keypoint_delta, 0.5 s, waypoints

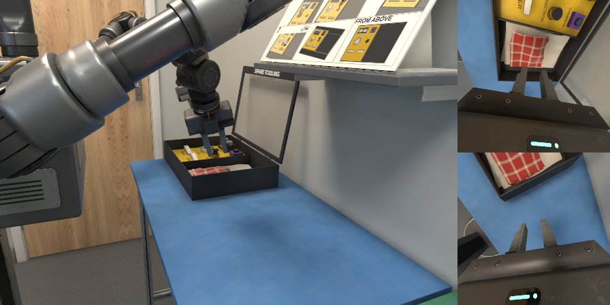R -28 246 816, 18 92 34, 97 -23 10, 28. L -81 219 1074, 28 96 -4, 90 -25 36, 26. Base. Camera 434, 0 30 95, 100 -1 0

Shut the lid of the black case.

R550481375521502492510512434 L535437561606393527634442542 B500500500
